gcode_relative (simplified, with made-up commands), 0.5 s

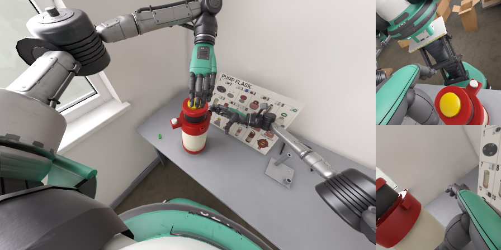R 513 35 881, -57 78 -26, 81 59 0, 96, tips 15 -36 106, 21 130 107, 4 130 108, -13 131 104, -31 124 85. L 443 125 1079, -3 7 -100, 96 26 -1, 96, tips 15 20 118, 20 -112 122, 4 -113 121, -12 -114 117, -28 -112 97. Base. Head 19 48. Camera 105 26 1346, 58 22 -79, 32 -95 -2

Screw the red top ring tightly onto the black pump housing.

T2 G91 G1 X0.0 Y0.0 Z0.0 A0.0 B0.0 C0.0 S72.1
T2 M100 (thumb) 0.0 -6.6 3.7
T2 M100 (index) -4.5 8.5 3.9
T2 M100 (middle) 2.1 61.7 -45.1
T2 M100 (ring) 2.2 71.3 -50.8
T2 M100 (little) 6.0 71.6 -35.3
